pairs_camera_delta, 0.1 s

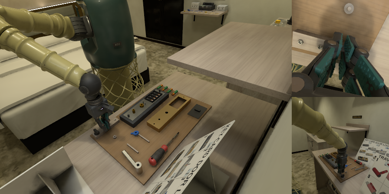R -196 133 782, 9 79 61, -67 50 -55, 7. Base. Camera 620, -9 -79 -61

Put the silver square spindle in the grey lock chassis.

position x=-1 y=-3 z=-3 grip=-7 | base forward=+0 left=+0 turn_left=+0.0
